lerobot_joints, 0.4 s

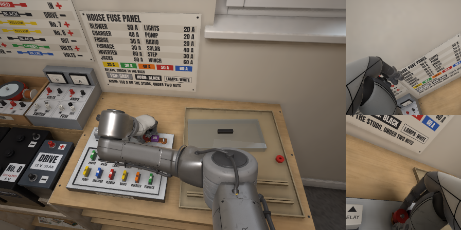R joints 58 20 -78 78 28 -90 113, 702 -53 57, 0 0 -100, 79 -62 0, 11, tips 16 32 134, 17 72 136, 7 47 73, -11 44 64. L joints 98 41 -49 93 70 -105 66, 689 72 619, 0 0 -100, -100 0 0, 104, tips 9 10 133, 25 -112 135, 7 -113 135, -11 -113 131. Torso joints 835. Base. Camera 257 -187 711, 65 4 -76, 2 -100 -3
{"right_j1.pos": 58.3, "right_j2.pos": 19.9, "right_j3.pos": -77.9, "right_j4.pos": 78.3, "right_j5.pos": 27.6, "right_j6.pos": -89.8, "right_j7.pos": 113.3, "right_grip.pos": 11, "right_thumb_x.pos": 15.5, "right_thumb_y.pos": 32.2, "right_thumb_z.pos": 134.0, "right_index_x.pos": 17.4, "right_index_y.pos": 71.6, "right_index_z.pos": 135.5, "right_middle_x.pos": 7.2, "right_middle_y.pos": 47.4, "right_middle_z.pos": 73.0, "right_ring_x.pos": -10.5, "right_ring_y.pos": 43.8, "right_ring_z.pos": 64.4, "left_j1.pos": 98.0, "left_j2.pos": 41.4, "left_j3.pos": -48.7, "left_j4.pos": 93.4, "left_j5.pos": 69.5, "left_j6.pos": -105.1, "left_j7.pos": 65.7, "left_grip.pos": 100, "left_thumb_x.pos": 8.8, "left_thumb_y.pos": 9.9, "left_thumb_z.pos": 133.1, "left_index_x.pos": 24.9, "left_index_y.pos": -112.5, "left_index_z.pos": 134.8, "left_middle_x.pos": 6.5, "left_middle_y.pos": -112.6, "left_middle_z.pos": 135.3, "left_ring_x.pos": -11.3, "left_ring_y.pos": -113.2, "left_ring_z.pos": 131.3, "t1.pos": 834.7, "forward.pos": 0.0, "left.pos": 0.0, "turn_left.pos": 0.0}

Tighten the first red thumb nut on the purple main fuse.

{"right_j1.pos": 58.3, "right_j2.pos": 19.7, "right_j3.pos": -78.2, "right_j4.pos": 78.0, "right_j5.pos": 27.6, "right_j6.pos": -89.9, "right_j7.pos": 113.3, "right_grip.pos": 15, "right_thumb_x.pos": 15.4, "right_thumb_y.pos": 30.1, "right_thumb_z.pos": 134.1, "right_index_x.pos": 18.3, "right_index_y.pos": 75.1, "right_index_z.pos": 135.6, "right_middle_x.pos": 7.1, "right_middle_y.pos": 47.4, "right_middle_z.pos": 73.3, "right_ring_x.pos": -10.5, "right_ring_y.pos": 43.8, "right_ring_z.pos": 64.7, "left_j1.pos": 98.0, "left_j2.pos": 41.4, "left_j3.pos": -48.7, "left_j4.pos": 93.4, "left_j5.pos": 69.5, "left_j6.pos": -105.1, "left_j7.pos": 65.7, "left_grip.pos": 100, "left_thumb_x.pos": 8.8, "left_thumb_y.pos": 9.9, "left_thumb_z.pos": 133.1, "left_index_x.pos": 24.9, "left_index_y.pos": -112.5, "left_index_z.pos": 134.8, "left_middle_x.pos": 6.5, "left_middle_y.pos": -112.6, "left_middle_z.pos": 135.3, "left_ring_x.pos": -11.3, "left_ring_y.pos": -113.2, "left_ring_z.pos": 131.3, "t1.pos": 834.6, "forward.pos": 0.0, "left.pos": 0.1, "turn_left.pos": 0.0}
